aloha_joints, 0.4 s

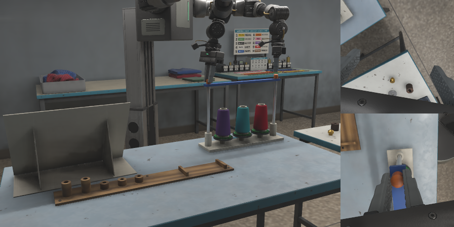R joints 97 22 -120 139 -71 -7 151, 316 -222 315, -11 -14 -98, -78 63 0, 18. L joints 90 30 -102 84 -78 1 144, 573 263 323, 0 0 -100, 0 100 0, 110. Torso joints 940. Camera 649 -1589 485, -34 91 -22, 94 35 -2
[1.566, 0.531, -1.781, 1.464, -1.360, 0.019, 2.506, 1.00, 1.691, 0.389, -2.101, 2.422, -1.243, -0.127, 2.643, 0.17, 0.940]

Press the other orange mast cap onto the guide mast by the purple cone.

[1.567, 0.528, -1.781, 1.458, -1.361, 0.021, 2.503, 1.00, 1.673, 0.396, -2.106, 2.408, -1.240, -0.144, 2.623, 0.00, 0.939]
